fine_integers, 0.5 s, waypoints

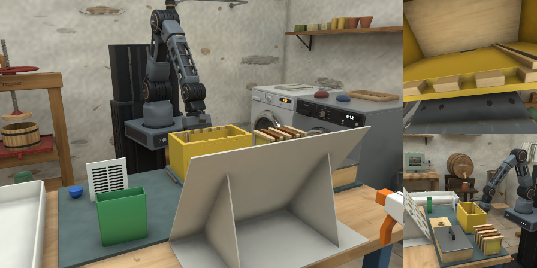R 455 -50 86, 22 -5 -97, -21 -98 0, 60. Base. Camera 1306 -671 441, -77 57 -29, 60 80 -1
45481,-5025,8623,30792,-3309,3504,5985,0,0,0

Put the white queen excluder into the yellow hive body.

45411,-5019,10667,30749,-3279,3560,5985,-2,0,0
